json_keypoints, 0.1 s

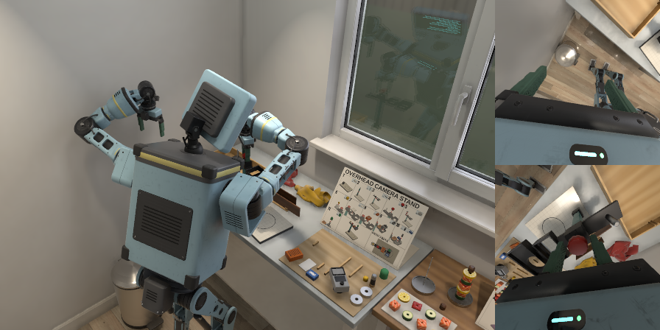R 477 -11 314, 0 0 -100, 72 69 0, 47. L 333 420 405, 0 1 -100, 1 -100 -1, 110. Base. Camera -996 -820 1370, 73 40 -55, 48 -88 0
{"right": {"points": [476.5, -10.2, 434.4, 452.4, -33.9, 314.4, 501.2, 12.7, 314.4]}, "left": {"points": [332.6, 419.1, 524.8, 333.3, 355.3, 404.2, 332.4, 485.3, 405.5]}, "base": [0.0, 0.0, 0.000]}

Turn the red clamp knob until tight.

{"right": {"points": [476.4, -9.7, 434.7, 464.8, -42.1, 314.9, 488.8, 21.0, 314.5]}, "left": {"points": [332.4, 419.1, 525.1, 333.2, 355.3, 404.5, 332.3, 485.3, 405.7]}, "base": [0.1, 0.0, 0.000]}
